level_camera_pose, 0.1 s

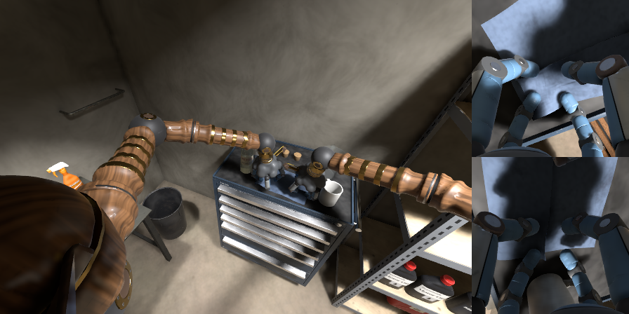R 322 708 589, 5 95 31, 94 -15 32, 50, tips 0 -35 179, 34 0 179, 0 34 179, -34 0 179. L 163 713 650, 18 96 21, 98 -15 -14, 49, tips 0 34 179, 34 0 179, 0 -34 179, -35 0 178. Camera 1699, 0 66 76, 100 0 0
R580677397505595531594485532050t500500500i500500500m500500500r500500500 L541678413518596521598485486049t500500500i500500500m500500500r500500500

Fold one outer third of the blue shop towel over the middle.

R581678399505595532594485532050 L542679415518596521598485486049
